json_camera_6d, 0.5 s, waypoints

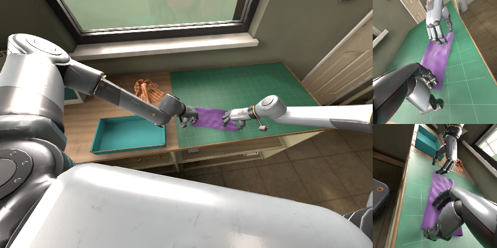R 251 10 680, 6 52 85, -91 -33 26, 57, tips 17 10 124, 27 84 125, 6 83 125, -16 84 121. L 15 -5 688, -8 55 83, -81 44 -38, 36, tips 17 -21 124, 26 -73 125, 6 -73 124, -15 -74 121. Base. Head 10 60. Camera 1416, 0 -50 -87
{"right": {"position": [0.251, 0.010, 0.680], "rotation": [-0.413, 0.787, -0.458, -0.909, -0.326, 0.260], "gripper": 0.057, "thumb": [0.017, 0.010, 0.124], "index": [0.027, 0.084, 0.125], "middle": [0.006, 0.083, 0.125], "ring": [-0.016, 0.084, 0.121]}, "left": {"position": [0.015, -0.005, 0.688], "rotation": [0.579, 0.704, -0.411, -0.811, 0.445, -0.380], "gripper": 0.036, "thumb": [0.017, -0.021, 0.124], "index": [0.026, -0.073, 0.125], "middle": [0.006, -0.073, 0.124], "ring": [-0.015, -0.074, 0.121]}, "base": [0.000, 0.000, 0.000], "head": [0.175, 1.048]}

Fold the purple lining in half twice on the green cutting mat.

{"right": {"position": [0.251, 0.004, 0.667], "rotation": [-0.412, 0.788, -0.457, -0.909, -0.321, 0.266], "gripper": 0.057, "thumb": [0.017, 0.010, 0.124], "index": [0.027, 0.083, 0.125], "middle": [0.006, 0.084, 0.125], "ring": [-0.016, 0.085, 0.121]}, "left": {"position": [0.015, -0.013, 0.675], "rotation": [0.579, 0.704, -0.410, -0.810, 0.443, -0.383], "gripper": 0.036, "thumb": [0.017, -0.021, 0.124], "index": [0.026, -0.074, 0.125], "middle": [0.006, -0.073, 0.125], "ring": [-0.015, -0.074, 0.122]}, "base": [0.000, 0.000, 0.000], "head": [0.172, 1.046]}
